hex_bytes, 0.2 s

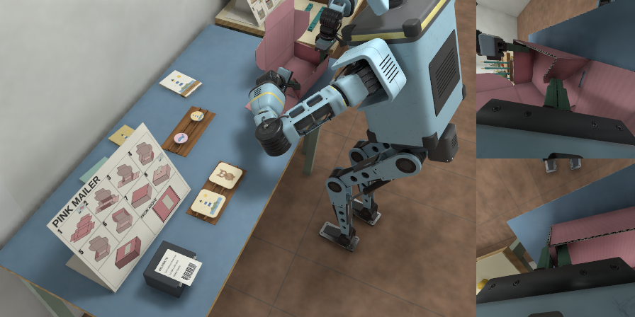R 368 1201 1558, 0 100 1, -57 1 -82, 9. L 214 1187 1388, 51 58 64, -35 82 -46, 0. Base. Camera 2041, 0 77 64, 100 0 0

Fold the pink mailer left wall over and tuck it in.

800800800800800800F4F7E78A67047FF7AC7C4F45800800800
